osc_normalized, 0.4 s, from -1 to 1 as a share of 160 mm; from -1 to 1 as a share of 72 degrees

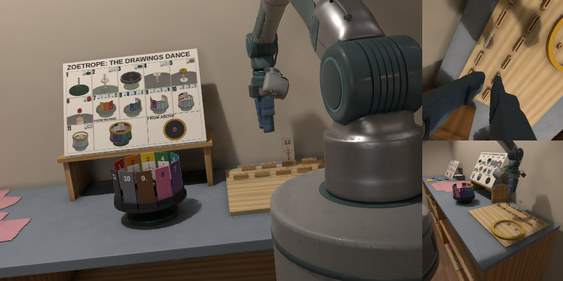R 719 102 892, -1 0 -100, -96 -26 1, 15. Base. Camera -696 223 1213, 97 4 -23, 1 -99 -11

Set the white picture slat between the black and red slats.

[0.207, -0.302, -0.066, 0.000, 0.001, -0.165, 0.67, 0.000, 0.000, 0.000]
